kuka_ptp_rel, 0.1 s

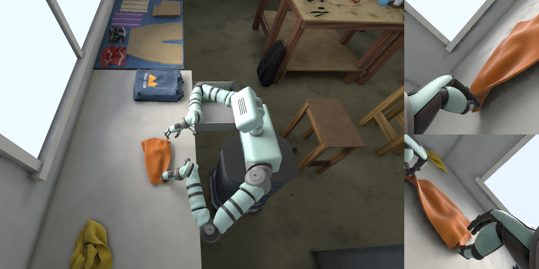R joints 71 57 -46 133 67 -107 104, 528 -113 888, 26 5 -96, 95 17 27, 34, tips 13 16 105, 18 63 106, 3 63 106. L joints 79 60 -64 124 62 -100 115, 560 133 835, 21 0 -98, -98 -1 -21, 0, tips 10 -38 103, 17 -34 102, 2 -41 107. Torso joints 132. Base. Camera 456 526 1932, -9 -53 -85, -100 7 6

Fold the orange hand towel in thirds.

R: PTP_REL {A1 -1.31, A2 -0.80, A3 -1.03, A4 1.16, A5 -4.18, A6 -1.03, A7 1.72}
R: GRIP(33.0)
L: GRIP(0.4)
